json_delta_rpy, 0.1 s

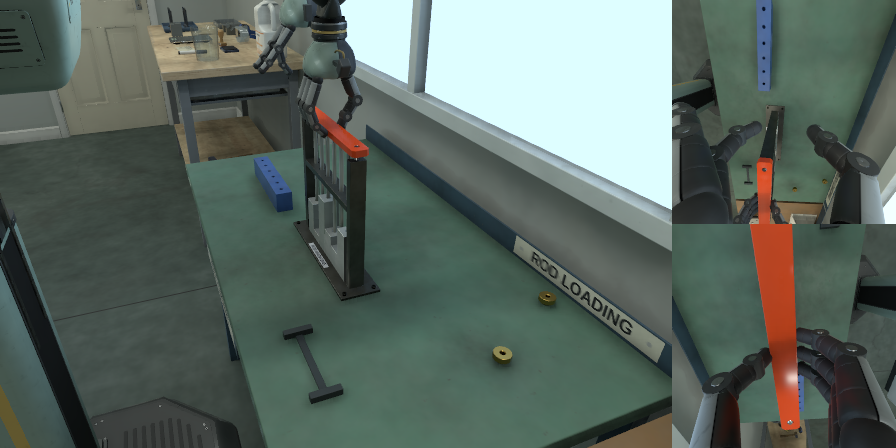R 512 -31 287, -1 -1 -100, -100 0 1, 24, tips 0 -21 144, 23 20 146, 0 20 146, -23 20 146. L 543 222 337, 0 0 -100, 100 -1 0, 52, tips 0 36 144, 23 -99 132, 0 -33 147, -23 -98 133. Base. Camera 213 -847 570, 31 81 -49, 93 -36 -1

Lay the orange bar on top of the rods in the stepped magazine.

{"right": {"position": {"x": 0.4, "y": -0.4, "z": -3.2}, "grip": 0.07}}
